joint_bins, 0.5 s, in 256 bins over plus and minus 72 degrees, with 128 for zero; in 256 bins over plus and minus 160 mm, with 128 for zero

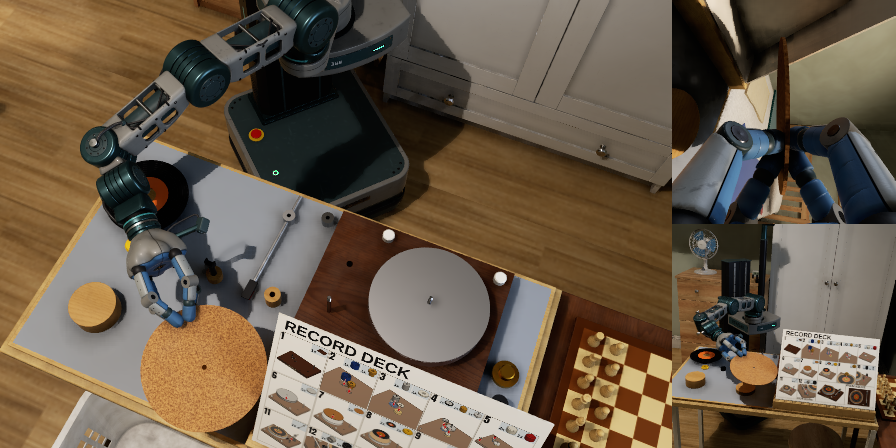R joints 39 33 73 38 -72 4 25, 667 -542 938, 98 4 -17, 15 -70 69, 3, tips 0 -10 156, 14 0 157, 0 13 156, -11 0 156. Torso joints 481. Base. Camera 1121 -487 2053, -40 20 -89, 43 90 1

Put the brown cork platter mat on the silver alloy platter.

100 170 113 158 120 126 112 0 128 128 128 128 129 129 127 128 129 128 129 129 128 128 128 128
